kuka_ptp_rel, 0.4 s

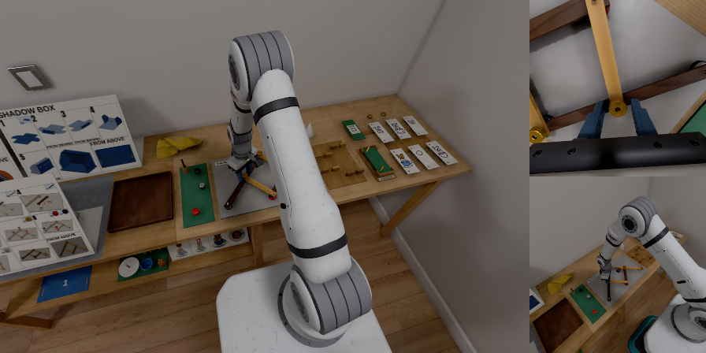R joints -8 47 106 0 26 153, 571 72 54, 0 0 -100, -57 82 1, 38. Torso joints 580. Base. Head -14 53. Camera -4 132 803, 58 -14 -80, -24 -97 0

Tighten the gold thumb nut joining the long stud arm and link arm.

PTP_REL {A1 -0.12, A2 -0.11, A3 0.10, A4 -0.41, A5 0.06, A6 -33.41}
